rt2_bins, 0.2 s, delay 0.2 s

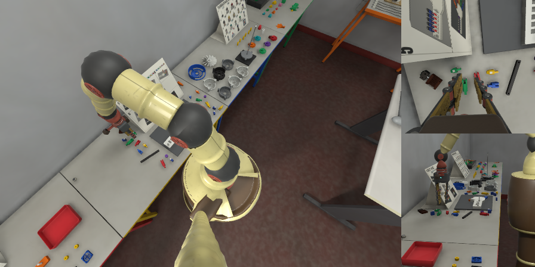R 602 126 83, -1 0 -100, -100 1 1, 31. Camera 17 147 973, 26 -32 -91, -77 -64 1

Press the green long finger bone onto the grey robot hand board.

0 130 133 123 128 128 128 200
